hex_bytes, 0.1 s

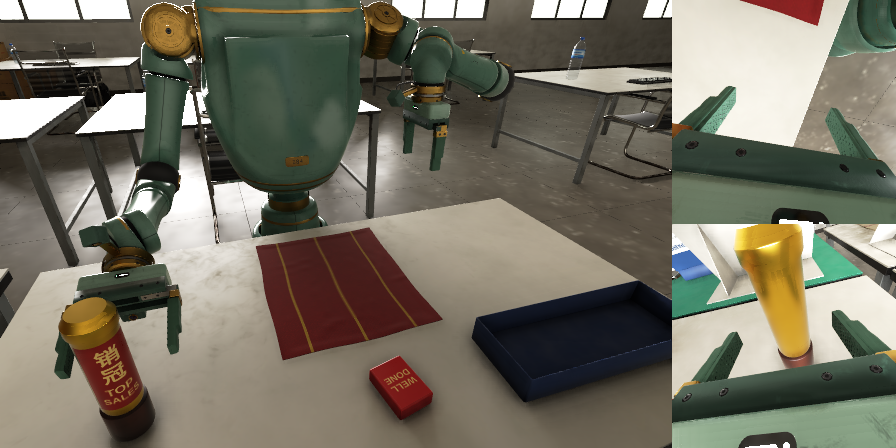R -267 362 325, 30 26 -92, -95 0 -31, 110. L 187 269 797, 0 100 0, -31 0 95, 110. Base. Camera 461, 0 48 87, 100 0 0

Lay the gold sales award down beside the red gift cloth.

80E80085A800800800000800800800800800800000800800800
